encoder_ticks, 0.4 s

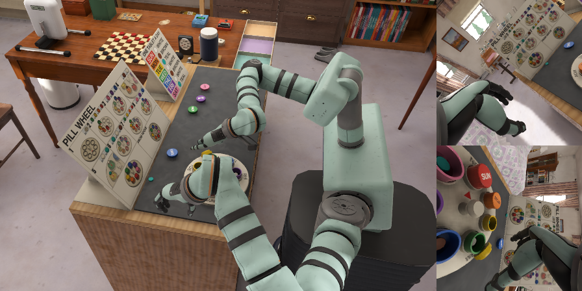R joints 106 43 -66 122 93 -130 89, 528 -38 93, 40 -49 -78, 78 63 1, 60, tips 12 -10 103, 13 89 104, 5 36 63. L joints 105 99 -52 116 124 -99 73, 510 300 209, 0 0 -100, -100 7 0, 45, tips 13 -11 105, 18 -69 106, 3 -68 105. Torso joints 113. Camera 325 713 881, 15 -68 -72, -98 -22 1
3259,2533,1295,3433,3105,573,3057,60,12,-10,103,13,89,104,5,36,63,3243,3177,1452,3372,3462,922,2882,45,13,-11,105,18,-69,106,3,-68,105,113

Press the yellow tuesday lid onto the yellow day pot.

3245,2526,1284,3436,3084,576,3063,39,12,4,104,13,74,106,5,36,63,3244,3176,1452,3372,3462,922,2882,46,13,-10,105,18,-69,106,3,-69,106,113
